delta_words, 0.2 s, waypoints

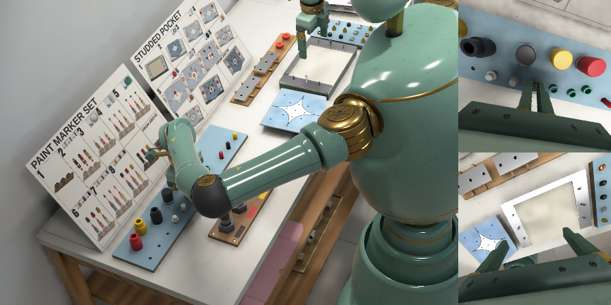R 112 1236 1710, 0 100 0, 58 0 81, 110. L -255 1343 1244, 0 100 0, 43 0 90, 11. Base. Camera 1379, -8 69 72, 99 11 0

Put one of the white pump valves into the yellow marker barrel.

R right 0 L right 1 up 11 tipaway 0 close 10 B500500500
